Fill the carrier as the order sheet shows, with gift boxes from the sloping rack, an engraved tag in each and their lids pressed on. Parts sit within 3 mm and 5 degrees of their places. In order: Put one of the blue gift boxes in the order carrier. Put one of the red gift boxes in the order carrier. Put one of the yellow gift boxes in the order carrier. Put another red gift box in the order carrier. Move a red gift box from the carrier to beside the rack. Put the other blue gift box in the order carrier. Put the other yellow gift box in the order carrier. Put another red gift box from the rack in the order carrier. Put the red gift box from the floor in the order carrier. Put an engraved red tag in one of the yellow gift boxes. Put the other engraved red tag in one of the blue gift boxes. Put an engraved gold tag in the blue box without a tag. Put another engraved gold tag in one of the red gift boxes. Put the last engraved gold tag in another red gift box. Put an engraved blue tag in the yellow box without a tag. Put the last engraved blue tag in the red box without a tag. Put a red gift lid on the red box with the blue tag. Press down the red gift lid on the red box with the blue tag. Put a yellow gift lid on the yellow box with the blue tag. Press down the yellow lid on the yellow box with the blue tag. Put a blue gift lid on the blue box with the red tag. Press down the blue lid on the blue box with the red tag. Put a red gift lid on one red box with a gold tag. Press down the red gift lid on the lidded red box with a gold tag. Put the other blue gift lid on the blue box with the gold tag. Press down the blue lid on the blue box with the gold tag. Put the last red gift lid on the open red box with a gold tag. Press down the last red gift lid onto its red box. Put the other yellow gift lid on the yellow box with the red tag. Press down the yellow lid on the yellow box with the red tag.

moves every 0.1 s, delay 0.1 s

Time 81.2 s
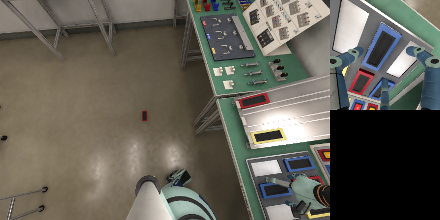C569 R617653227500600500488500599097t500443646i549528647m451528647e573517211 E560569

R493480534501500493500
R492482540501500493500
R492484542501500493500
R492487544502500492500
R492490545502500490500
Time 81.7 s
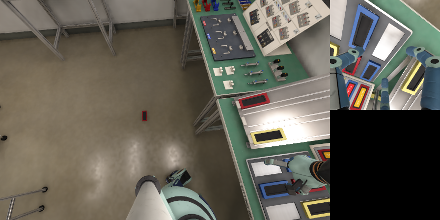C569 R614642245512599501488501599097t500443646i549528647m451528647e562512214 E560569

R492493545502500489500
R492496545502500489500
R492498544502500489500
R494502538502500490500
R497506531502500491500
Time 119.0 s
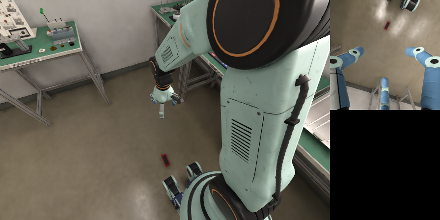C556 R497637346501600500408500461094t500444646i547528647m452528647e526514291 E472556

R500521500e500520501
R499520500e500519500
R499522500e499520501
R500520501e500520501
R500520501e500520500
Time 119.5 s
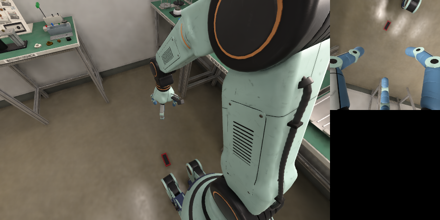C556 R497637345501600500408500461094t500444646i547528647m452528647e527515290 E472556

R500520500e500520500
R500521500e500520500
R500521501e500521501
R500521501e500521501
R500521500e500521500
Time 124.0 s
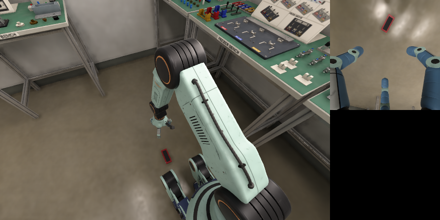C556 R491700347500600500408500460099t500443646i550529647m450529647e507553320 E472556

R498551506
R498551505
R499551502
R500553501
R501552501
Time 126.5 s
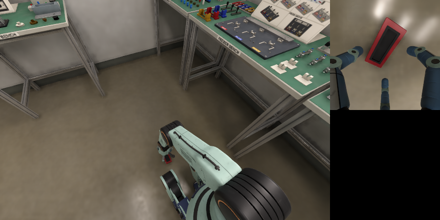C556 R497796334500600500408500460099t500442646i550529647m450529647e508649316 E472556

hold
R501503498
R502507496
R503511494
R504513493
R504512494
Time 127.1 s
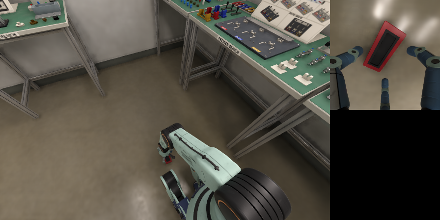C556 R498800332500600500408500460099t500442646i550529647m450529647e509652314 E472556

R503511496
R502510498
R500509500
R500508500
R500507500
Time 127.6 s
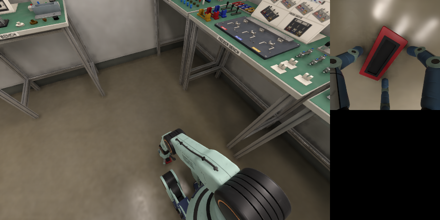C556 R499805331500600500408500460099t500442646i550529647m450529647e512659310 E472556

hold
hold
hold
R500502500
R500503500
hold
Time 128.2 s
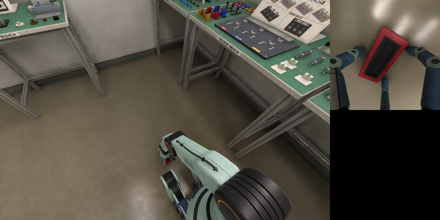C556 R499807331500600500408500460099t500442646i550529647m450529647e513662308 E472556

hold
Rt500506500i496497500m504497500
hold
Ri496497500m504497500
Ri496497500m504498500
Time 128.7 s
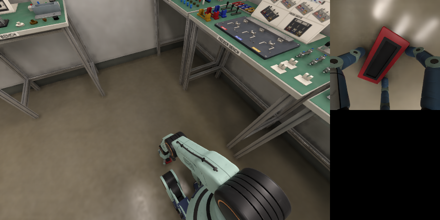C556 R499807331500600500408500460091t500447646i547527647m453527647e513662307 E472556

Ri495498500m504498500
Rt500503500i495498500m504498500
Rt500505500i495498500m504498500
Rt500505500i496497500m504498500
Rt500505500i496497500m504498500
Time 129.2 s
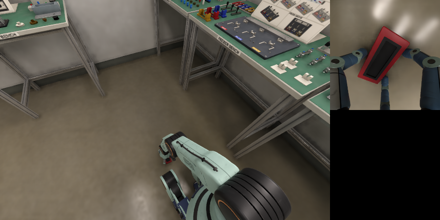C556 R499807331500600500408500460080t500451646i541524647m458524647e513662307 E472556

Rt500505500i496497500m504497500
Rt500500501i500499500m504497500
Rt500499500i501500500m504497500
Rm504497500
Rt500501500i499500500m500499500
Rt500507499i493496499m506496499
Rt500513498i486492497m512493497
Rt500516497i483489496m517490495
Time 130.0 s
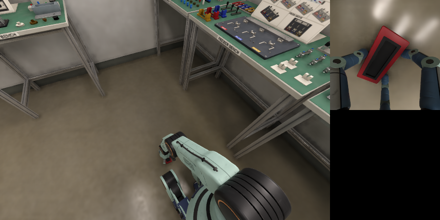C556 R499807331500600500408500460072t500453647i538522647m464521647e513662307 E472556

Ri488490497m513490496
Rt500519497i492489498m509488497
Rt500518497i497489498m503488498
Rt500517497i498489498m501488498
Ri499488498m500487498
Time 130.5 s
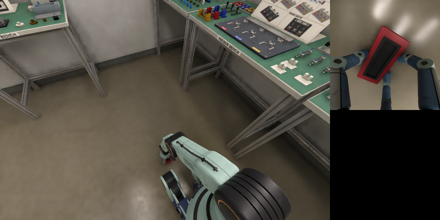C556 R499807331500600500408500460056t500455647i525519645m476519645e513662307 E472556

Ri492491497m507491497
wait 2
R500499501
R500498501
R500497500i495490497
R500496499
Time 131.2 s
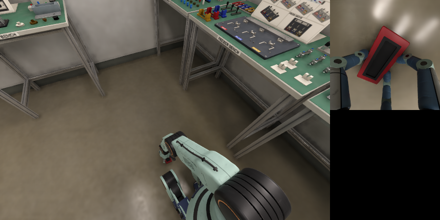C556 R499807331500600500408500460054t500455647i524520645m477519645e513662308 E472556

R500495499
R499495501
R500497501
hold
Ri496489497m505490497
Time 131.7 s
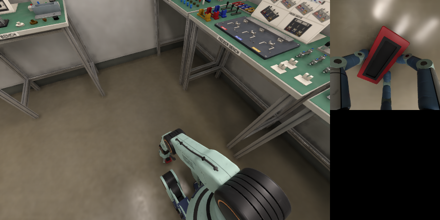C556 R499805331500600500408500460054t500455647i524519645m477519645e512659310 E472556

hold
R500499500
R499496501
R497492504
R496487507
R496482508
R496480509
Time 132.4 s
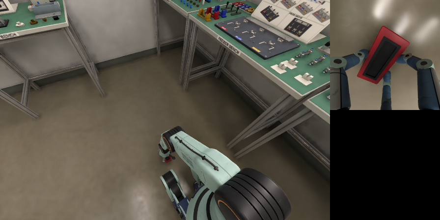C556 R498801332500600500408500460054t500454647i524519645m477519644e510655313 E472556

R495479510i496488497m504489497
R494476513
R493474515
R492471516
R492470516
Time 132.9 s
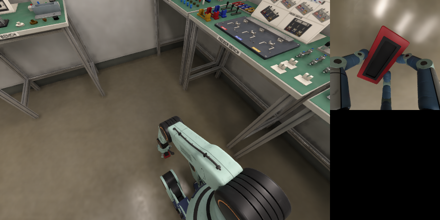C556 R495789339500600500408500460054t500454647i524519645m477519644e507642320 E472556

R492469515
R493469513
R493468511
R494467509
R495463508
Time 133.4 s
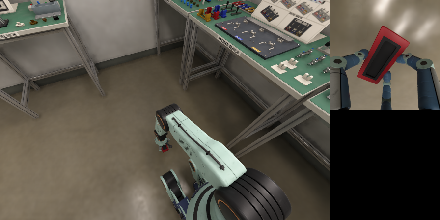C556 R491772346500600501408500460054t500454647i524519645m477519644e503625326 E472556

R496458507i497488497m503488497
R496454504
R497452501
R499452501
R501451501
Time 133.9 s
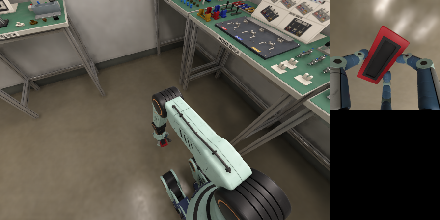C556 R489748349500600501408500460054t500454647i524519645m477519644e501602329 E472556

R501451500
R500452499
R500453499
R500453498
R501453495
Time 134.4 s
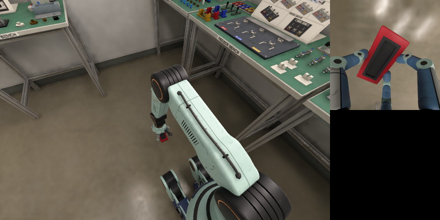C556 R489722349500600501408500460054t500454647i524519645m477519644e503576327 E472556

R502453492
R502453490499499500500i498488498m502488498
R502455489
R503455488499498499500
R504455486
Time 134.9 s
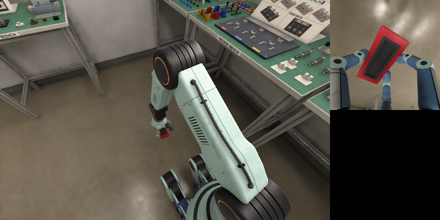C556 R490696344499600500409500460054t500454647i524518645m477519644e507552319 E472556

R504456485500499500500i493492497m506491497
R504457484500498500500
R504457483
R504455482499499500500
R504454482499498500500
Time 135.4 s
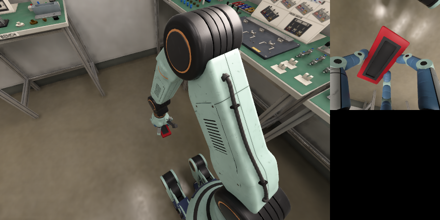C556 R492671336500600501410500457054t500454647i523519645m478519644e514530304 E472556

R504455482
R504455483499499499500
R504456484499499499500
R503462486499498500500i495490497
R503470488
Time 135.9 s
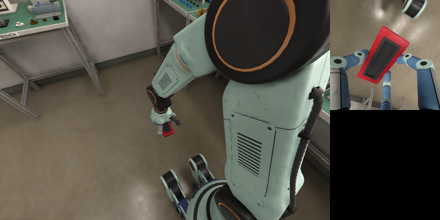C556 R495646326500600501411500454054t500454647i523519645m478519644e526514285 E472556

R502479491
R502488494
hold
R500499499
hold
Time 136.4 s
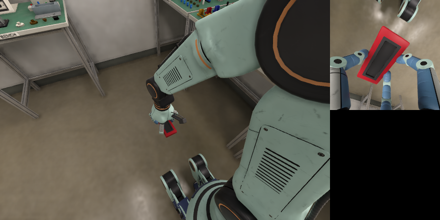C556 R496636322500600500412500453054t500454647i523519645m478519644e533509276 E472556

hold
hold
R500498500
R500495500e500495499
R500490500e500491499
R500485500e501487498
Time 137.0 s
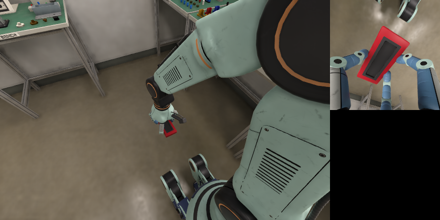C556 R496636322500600500412500453054t500454647i523519645m478519644e533510276 E472556

R500481500e502484496
R500476500i496489498e503481495
R500474500e503479494
R500476500501500500500e502479496
R500479500i494491497e500479498
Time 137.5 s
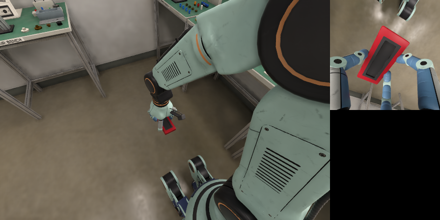C556 R494633324500600500412500453054t500454647i524519645m478519644e533510276 E472556

R500480500e499479500
R500480500e499479500
R500479500e499479500
R500478500e499479500
R500479501e499479500
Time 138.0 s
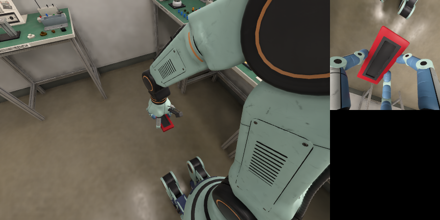C556 R493634327500600501412500453054t500454647i524519645m478519644e531510278 E472556

R500480501e499480501
R500482500e499480501
R500480500e499480500
R500480501e499480500
R500480501e499481500
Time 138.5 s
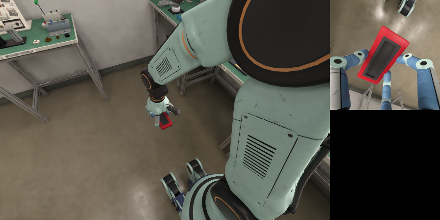C556 R491635331500600501412500453054t500454647i524519645m478519644e529512282 E472556

R500481500e499481500
R500480500e500481500
R499479500e500480500
R499479501e500480500
R500480501e500480500
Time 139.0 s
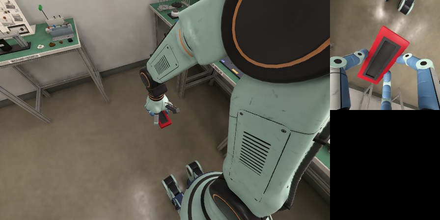C556 R490635332500600501412500453054t500454647i524519645m478519644e528512283 E472556

R500479500e500480500
R500478500e500479500
R500479500e500479500
R500480500e499479501
R500479500e499478501
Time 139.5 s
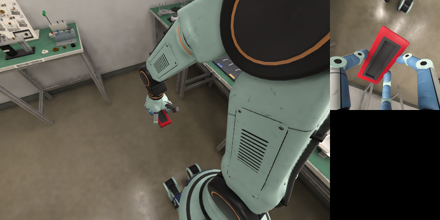C556 R490634333500600501412500453054t500454647i524519645m478519644e527512283 E472556

R500481500e498478503
R500485500e495479506
R500490500e495483506
R500495499
hold
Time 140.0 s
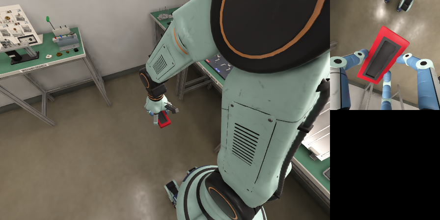C556 R490637333500600501412500453054t500454647i523519645m478519644e526511285 E472556

hold
R501498500500500500500
hold
hold
B499500500
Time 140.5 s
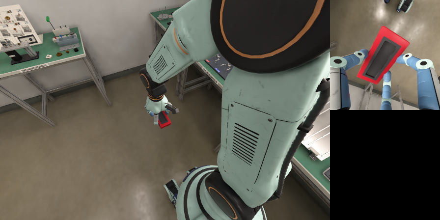C556 R490637333500600500412500453054t500454647i523519645m478519644e526511285 E472556

B494500500
B486500500
B477500500
B468500500
B461500500
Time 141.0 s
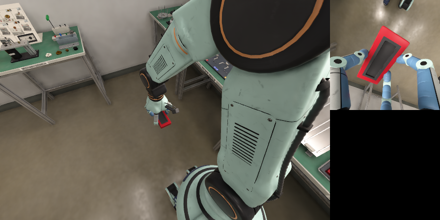C557 R490637333500600500412500453054t500454647i523519645m478519644e525511287 E472556

B454500500
B448500499
B443500499
B439500500
B435500500
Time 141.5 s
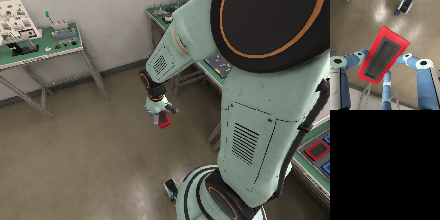C556 R490637333500600500412500453054t500454647i523519645m478519644e524511289 E472556

B433500500
B430500499
B430500499
B430500500
B432500500
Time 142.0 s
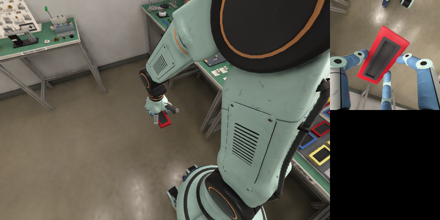C556 R490637333500600500412500453054t500454647i523519645m478519644e524511289 E472556

B435500500
B438500499
B443500499
B448500500
Ri495490497 B454500500
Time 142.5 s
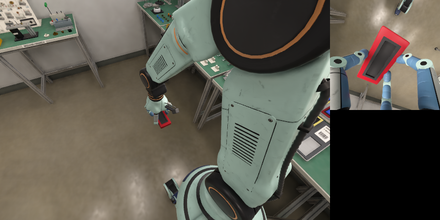C556 R490637333500600500412500453054t500454647i523519645m478519644e524511289 E472556

B461500500
B469500500
B476500500
B485500500
R499500501 B493500500
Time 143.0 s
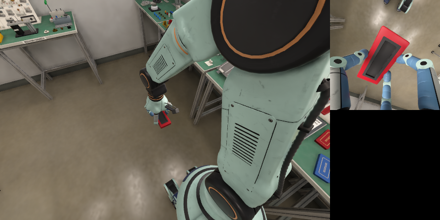C556 R490637333500600500412500453054t500454647i524519645m478519644e525511287 E472556

B499500498
B500500494
B500500488
B500500483
B500500478
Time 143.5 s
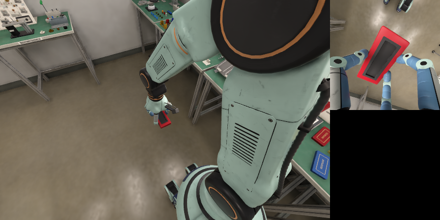C556 R490637333500600500412500453054t500454647i524519645m478519644e525511285 E472556

B499500473
B499500468
B500500463
B500500459
B500500454
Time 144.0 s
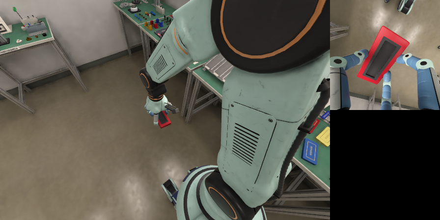C556 R490637333500600500412500453054t500454647i523519645m478519644e525511286 E472556

B500500450
B500500446
B500500441
B500500438
B500500435
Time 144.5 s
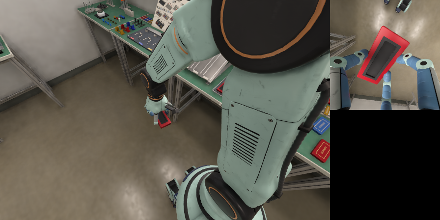C556 R490637333500600500412500453054t500454647i523519645m478519644e525511285 E472556

B500500431
B500500429
B500500425
B500500423
Ri494491497 B500500420
